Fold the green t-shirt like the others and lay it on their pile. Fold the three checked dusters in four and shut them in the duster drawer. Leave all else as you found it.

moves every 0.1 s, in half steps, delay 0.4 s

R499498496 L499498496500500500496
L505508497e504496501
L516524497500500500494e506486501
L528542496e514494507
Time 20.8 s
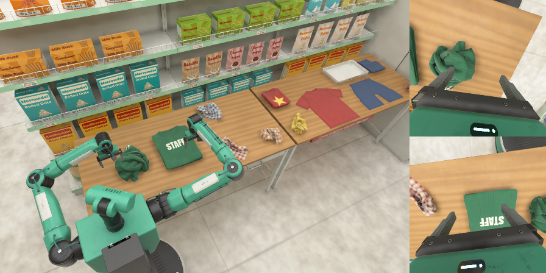C550 R494830509499600500413499452110e546783432 L372832471500600500412500452110e297802422

L536556497502500500494
R500498498 L540566498
L542568498500500500493
L544570497
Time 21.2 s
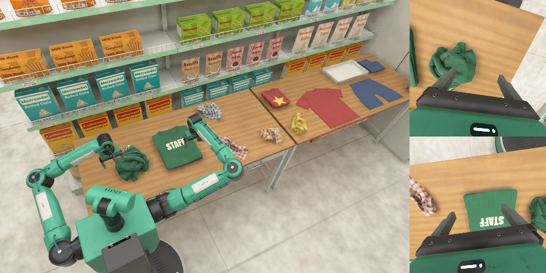C550 R494829509499600500413499452110e546783432 L374835471500600500412500452100e298800422

L544568497502500500495
L542560498
L537552501
L529540500
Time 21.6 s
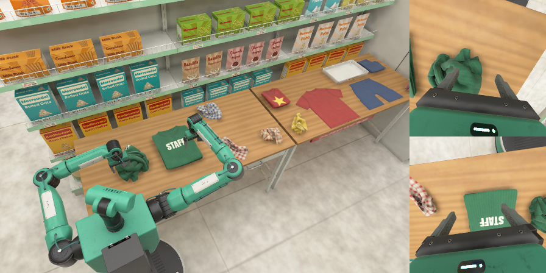C550 R494830509499600499413499452110e546783432 L383850471500600500412500452087e302805426

L520530498500500498500
L512518498
L504506497500500500503
hold
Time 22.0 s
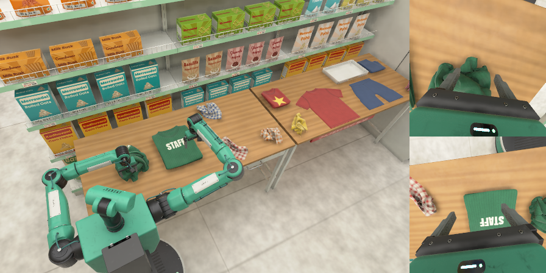C550 R494830509499600500413499452110e546783432 L392863472500600500412500452082e309812430

L500496498500500500495
hold
hold
hold
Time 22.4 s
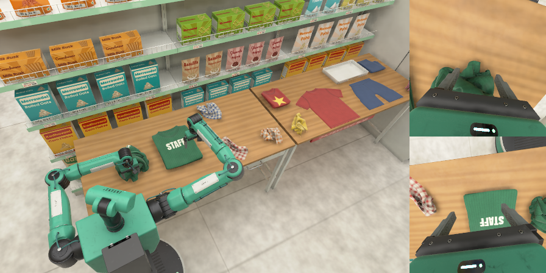C550 R494830509499600500413499452110e546783432 L394866472500600500412500452085e311815431

hold
L499498496
L499498494
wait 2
L500502498502500500493
L503528504
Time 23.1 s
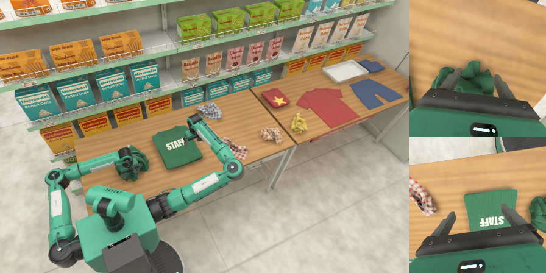C550 R494830509499600499413499452110e546783432 L394866472500600500412500452080e311815431

L505556507500500500493
L508570509
L507564507
L505540503
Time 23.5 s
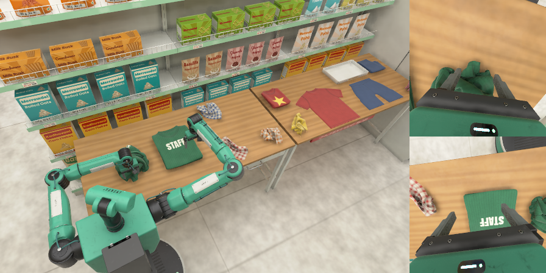C550 R494830509499600499413499452110e546783432 L394866471500600500412500452073e311815431

hold
hold
hold
L498498498
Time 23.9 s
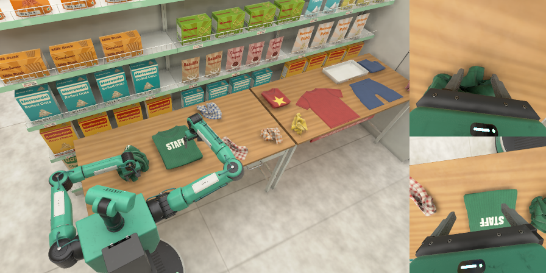C550 R494830509499600499413499452110e546783432 L396880474500600500412500452066e313822432

L498502498
L498506498
L498508498
L498508498
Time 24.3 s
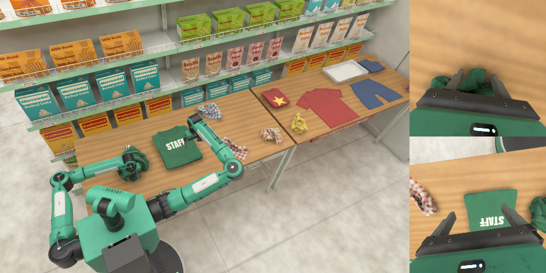C550 R494830509499600500413499452110e546783432 L396882474500600500412500452066e313823432

L500510498
L500510498
L500508498
L498508498
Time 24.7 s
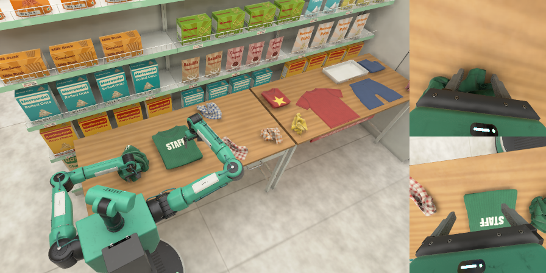C550 R494830509499600500413499452110e546783432 L396883474500600500412500452066e313824432

L500498498
hold
hold
hold
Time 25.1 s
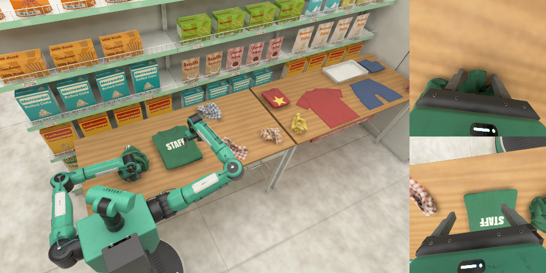C550 R494829509499600500413499452110e546783432 L396885474500600500412500452066e313825432

hold
hold
L500498498500500500489
hold
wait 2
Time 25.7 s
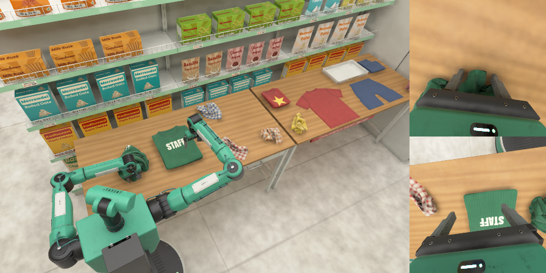C550 R494830509499600499413499452110e546783432 L396885474500600500412500452066e313825432

L500498498500500498490
hold
L497498496500500500497
hold
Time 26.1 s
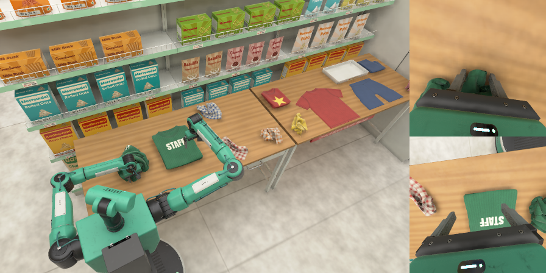C550 R494830509499600499413499452110e546783432 L396885474500600500412500452055e313825432

hold
L500498498502500500490
hold
hold
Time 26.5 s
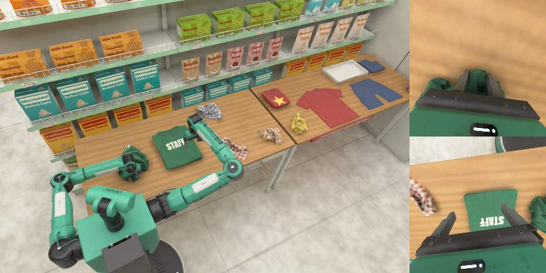C550 R494830509499600499413499452110e546783432 L396885474501600500412501452042e313825431

L500498498500500500490
hold
hold
hold
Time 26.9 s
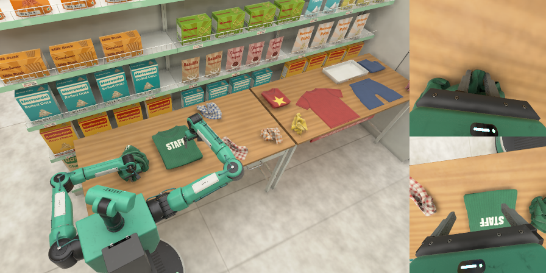C550 R494830509499600499413499452110e546783432 L396885474501600501412501452032e313825431

L499498496500502500490
hold
L500498498500500500497
hold
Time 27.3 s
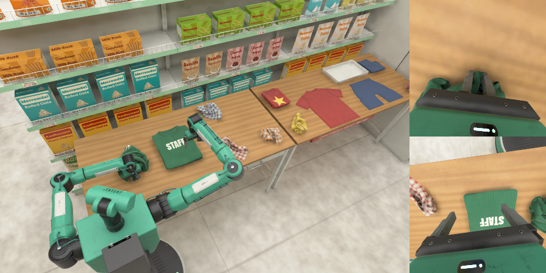C550 R494830509499600499413499452110e546783432 L396885474501600500412501452022e313825431

hold
L497498496500500500495
hold
hold
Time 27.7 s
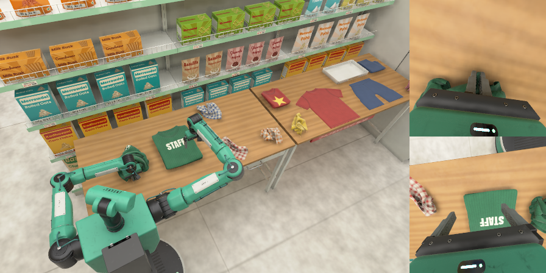C550 R494830509499600499413499452110e546783432 L396885474501600500412501453009e313825431

L500498498
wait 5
R499494496 L500494498
R499486496e499492504 L500488498e502492500
R500480498e499482504 L500480498e502484500
R500474498e499476504 L500474498e502476500
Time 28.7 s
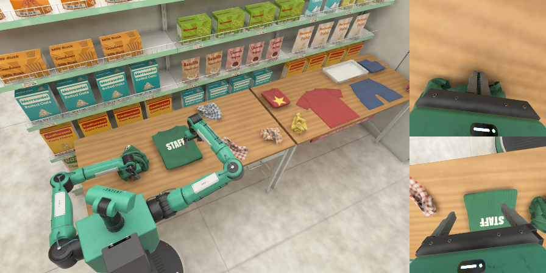C550 R494830509499600499413499452110e546783432 L396885474501600500412501453005e313825431

R499468496e499472504 L500468498e502470500
R499460496e501466504 L500462498e502464500
R499456496e499460504 L499456496e502460500
R499452496e499460504 L499450496e502458500
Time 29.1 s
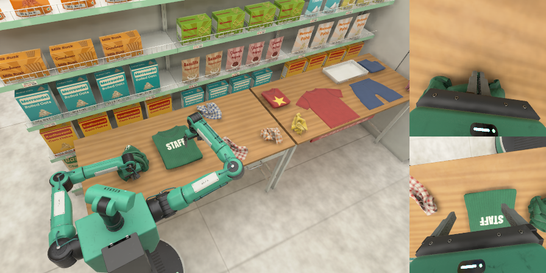C550 R494827509499600499413499452110e546781432 L396882474501600500412501453005e313823431

R499448496e499460504 L500448498e502456500
R500446498e499458504 L500448498e502454502
R500454498e499460504 L500454498e502458502
R499458496e499462504 L500458498e502462500
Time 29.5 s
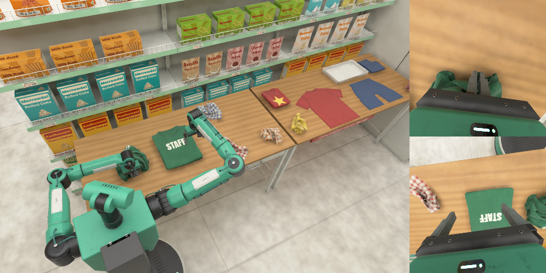C550 R494818509499600499413499452110e546773432 L396874474501600500412501453005e313815431

R499458496e499462504 L500460498e502462500
R499456496e499462504 L500458498e502460500
R499458496e499462504 L499458496e502462500
R499458496e499462506 L499456496e502462500
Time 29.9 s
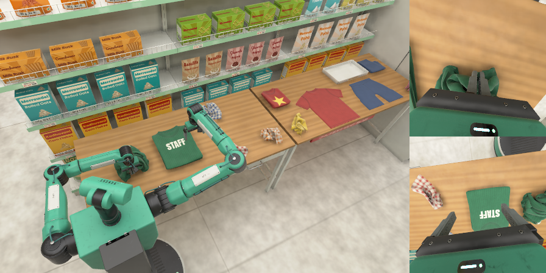C550 R494809509499600500413499452110e546764432 L396864474501600500412501453005e313805431

R500456498e499460506 L500454498e502458500
R500456498e499458506 L500458498e502458502
R499454496e499458504 L499456496e502458500
R499452496e499458504 L499454496e502456500
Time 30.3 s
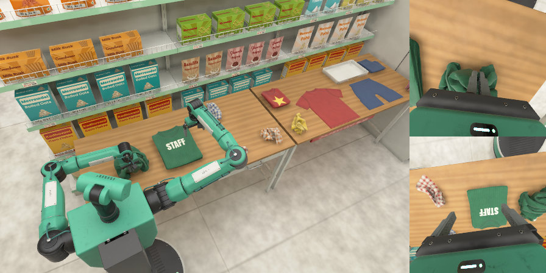C550 R494799509499600499413499452110e546755432 L396855474501600500412501453005e313797431

R499454496e499458504 L498454498e502456500
R499454496e499458504 L498454498e502458502
R499456496e499460504 L500456498e502460502
R499458496e499462506 L499458496e502460502
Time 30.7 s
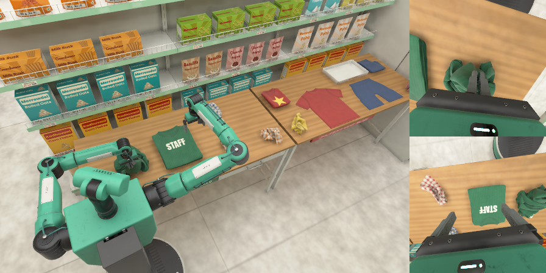C550 R494790509499600499413499452110e546746432 L396845474501600500412501453005e313787431

R499454496e499460506 L499454496e502458502
R499454496e499458504 L500454498e502458502
R499456496e499460504 L500456498e502460502
R497456496e499460506 L499456496e502460502
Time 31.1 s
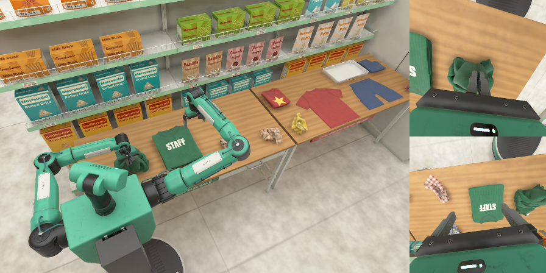C550 R494781509499600499413499452110e546736432 L396836474501600500412501453005e313778431

R497456496e499460506 L499456496e502458502
R499454496e499458504 L499456496e502458502
R499456496e499460504 L500456498e502460502
R499454496e499460504 L500454498e502460502
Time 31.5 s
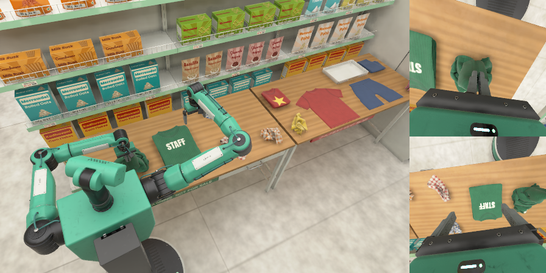C550 R494773509499600499413499452110e546727432 L396828474501600500412501453005e313769431

R499458496e499462506 L499458496e502460502
R499454496e499460504 L499454496e502458502
R499456496e499462504 L500456498e502460502
R499458496e499464504 L500458498e502462502
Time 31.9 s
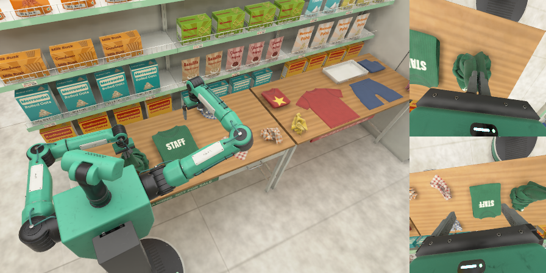C550 R494762509499600500413499452110e546718432 L396818474501600500412501453005e313760431

R499462496e499466506 L499462496e502464502
R499462496e499464506 L499462496e502464500
R499460496e499462504 L499460496e502462500
R499458496e499462504 L499458496e502462502
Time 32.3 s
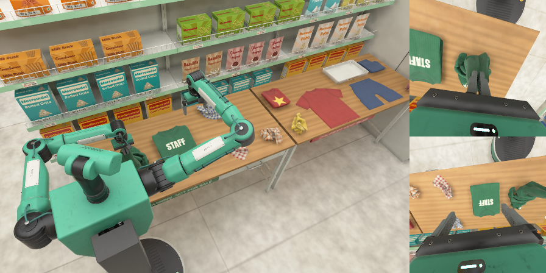C550 R494753509499600499413499452110e546709432 L396809474501600500412501453005e313751431

R499458496e499464506 L497458496e502462502
R499456496e499462506 L498456498e502460502
R499456496e499462504 L500458498e502460502
R499458496e499464504 L501460496e504462501
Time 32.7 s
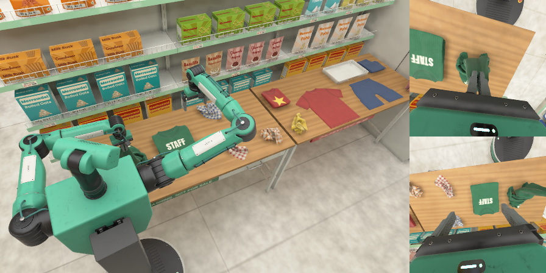C550 R494745509499600499413499452110e546701432 L396801474501600500412501453005e313742431

R499462494e499466506 L499462496e502466502
R499468494e501466506 L499466496e502468502
R499474496e501470506 L499474496e502472502
R499480496e499480506 L499482496e502480502
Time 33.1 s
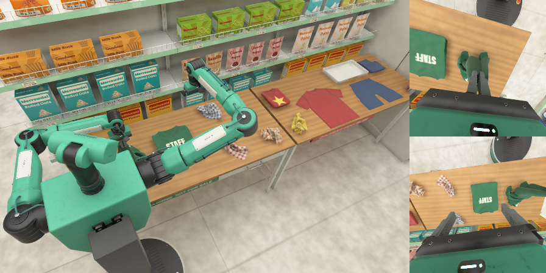C550 R494736509499600500413499452110e546692432 L396792474501600500412501452005e313734431

R499488496e499490504 L500488498
hold
L499494496
hold
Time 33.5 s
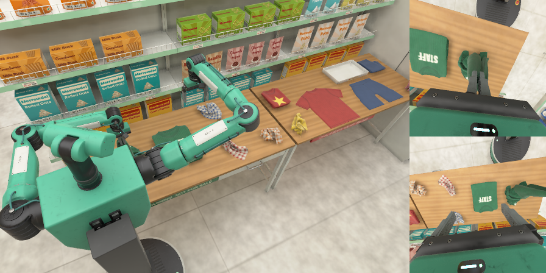C550 R494730509499600499412499452110e546684432 L396786474501600500412501453005e313726431

hold
hold
hold
R499496496
hold
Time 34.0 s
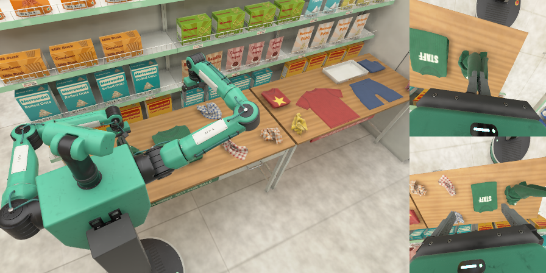C550 R494730509499600499413499452110e546683432 L396785474501600500412501453005e313725431

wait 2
R499498494 L497494496502500500500
R498504492503496505500 L496478499506502501500
R498512490506492511500 L492456502511504502500
R498520488512488518500 L491432504517508503500
R499524484515484522500 L489414504521510504500
R498524482515482524500 L487408505521510504500
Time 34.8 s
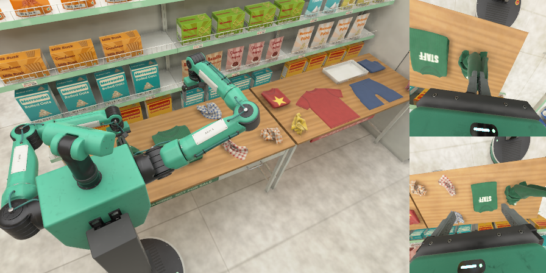C550 R494730509499600500413499451110e546683432 L395784474501600501412501453005e313725431

R497524484515484524500 L485410505521510504500
R497524484515484524500 L485414507522510506500
R497526484515484524500 L485414509524510505500
R499526484515484524500 L485412509523510504500
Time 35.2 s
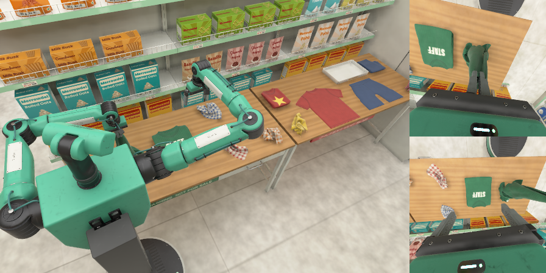C550 R494735507484598507419491442110e550687425 L393769476499599514409505458005e310716430

R498526482515482524500 L485412507521512504500
R498524480513482522500 L485410507522510506500
R498522482513484522500 L485408505524510505500
R499522484515484524500 L487408505523510504500
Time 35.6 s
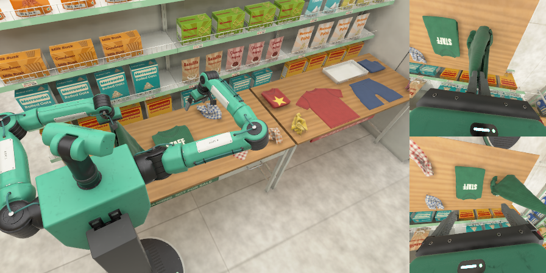C550 R493741505466593515429485432110e553689414 L390751478497595530406508466005e306704427

R498524482515482524500 L487408505523510504500
R498524482515482524500 L487406505524510505500
R498522482515484524500 L485406505524512505500
R500522482513484524500 L485406507521512504500
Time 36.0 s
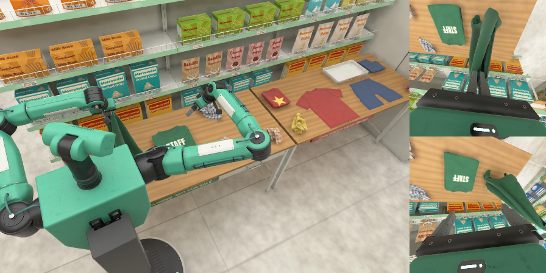C550 R493747502448584518441481421110e556694405 L388732480497589545404509475005e303693423

R500522482513484524500 L485406509521510504500
R500522482515482524500 L485406509523510504500
R500522482515482522500 L487406507523510504500
R500522482515484522500 L487406507524510505500
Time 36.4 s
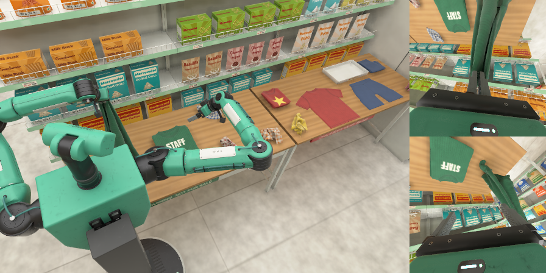C550 R493753498432571519456481412110e558702399 L385712482498580560402509485005e300683418

R502522479515484524500 L485408507524510505500
R502522477515484524500e502556498 L487410507523510504500e496488489
R500522478513482524500e500568498 L489410506523512504500e493484485
R500522480513482524500e496574503 L489408508523512504500
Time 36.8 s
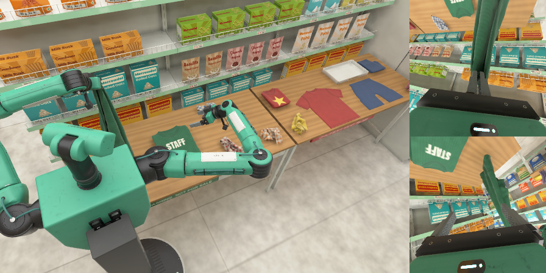C550 R493757496420557517469484406110e559711396 L382695484501571570401508492005e298676412

R502522479515484522500e493574504 L489406506523510504500
R502520481512486520500e490572502 L493416504521508504500
R503518483512486518500e489564506 L494428501519508504500
R501514485509490513500e491552506 L494444499515506503500
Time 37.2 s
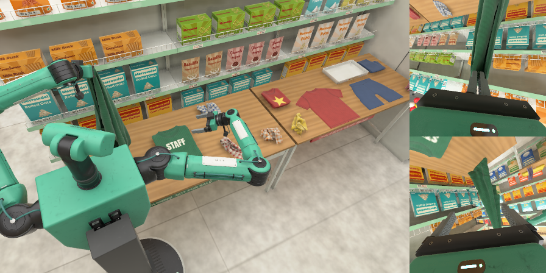C550 R493763491408538510485491402110e559723394 L380673487505557582400505503005e296672408

R500508488506492509500e493536504 L494460499511504502500
Re497520505 L495480497506502501500
hold
hold
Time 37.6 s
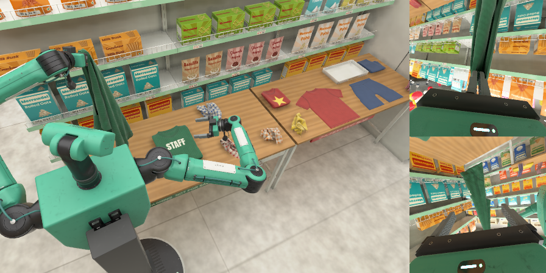C550 R494768488403523503496499400110e557739394 L378657489509545589400501509005e295667405

hold
hold
hold
R499498494
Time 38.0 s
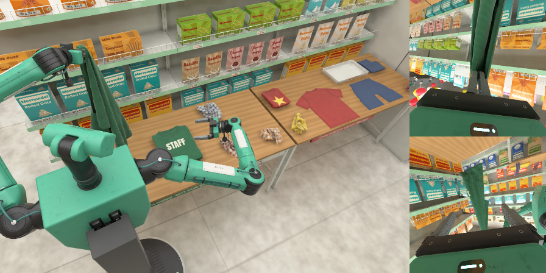C550 R494769487402521501499500400110e556744394 L378653489510542590401500510005e295667404

R499496494 L499498494
R499496494
hold
hold
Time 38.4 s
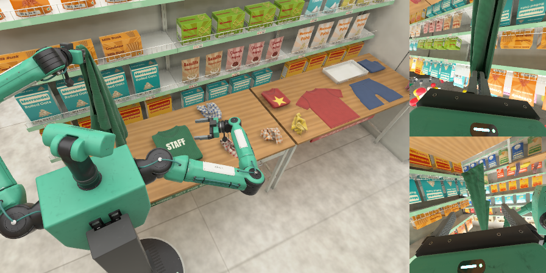C550 R494769487402521501499500400110e556744394 L378653489510542590401500510005e295667404

hold
hold
hold
hold
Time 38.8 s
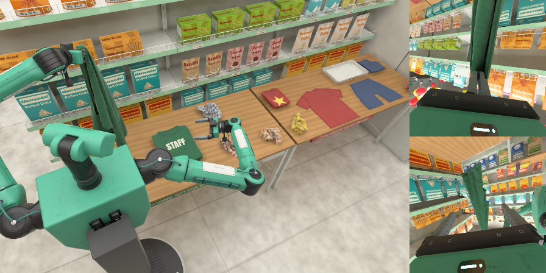C550 R494769487402521501499500400110e556744394 L378653489510542590401500510005e295667404

L499498494502502500500
hold
hold
L499496494500500500500
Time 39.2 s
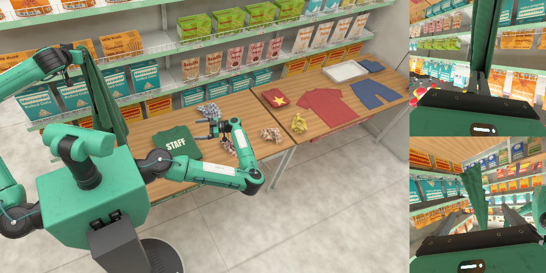C550 R494769487402521501499500400110e556744394 L378653489510542590401500510005e295667404

hold
hold
L499498496
hold
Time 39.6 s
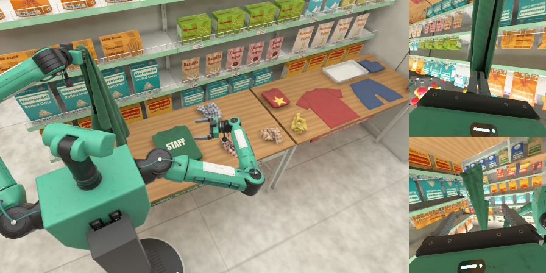C550 R494769487402521501499500400110e556744394 L378654489510542590401500511005e295667404

hold
hold
hold
hold
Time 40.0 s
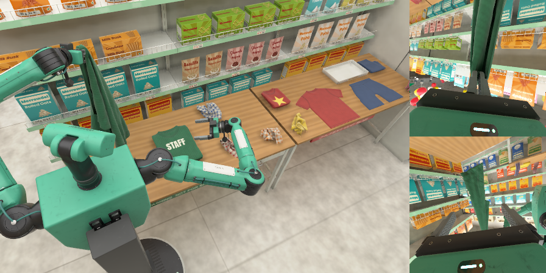C550 R494769487402521501499500400110e556744394 L378653489510542590401500511005e295667404

hold
hold
hold
hold
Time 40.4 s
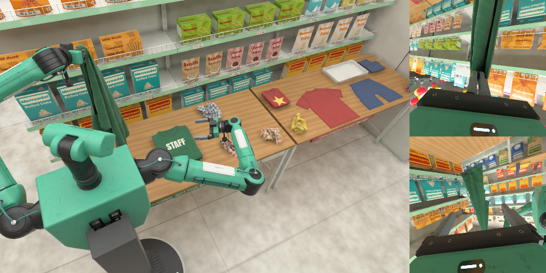C550 R494769487402521501499500400110e556744394 L378653489510542590401500511005e295667404

hold
L499480494
L499458494502500500500
L501438494504500499500
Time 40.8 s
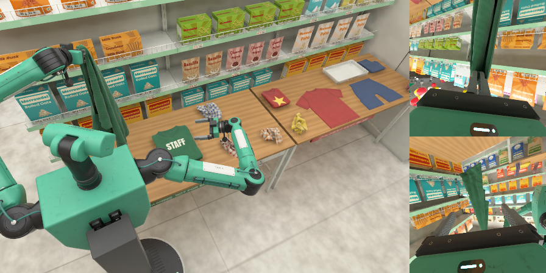C550 R494769487402521501499500400110e556744394 L378653489510542590401500511005e295667404

L500426492
L500422492504500501500
L501420494506500501500
L499420496
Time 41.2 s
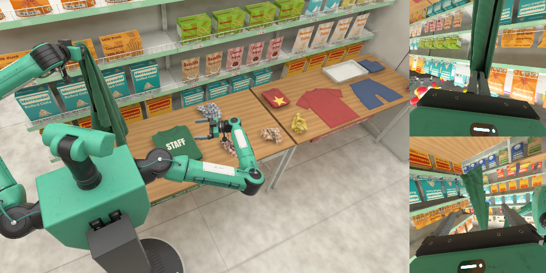C550 R494769487402521501499500400110e556744394 L378648489510542590401501511005e296665403

L497422496504500499500
L497420495506500499500
L498416492
L501418494506500499500
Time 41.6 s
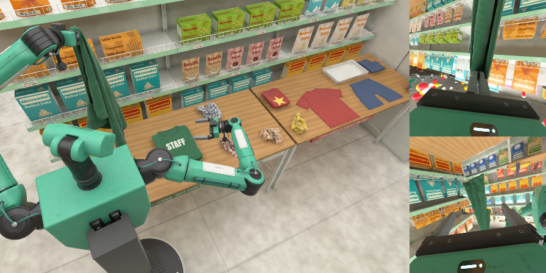C550 R494769487402521501499500400110e556744394 L378632489510539591401500511005e301658401

L501422494
L501432494504500501500
L497440496504498501500
L497452496
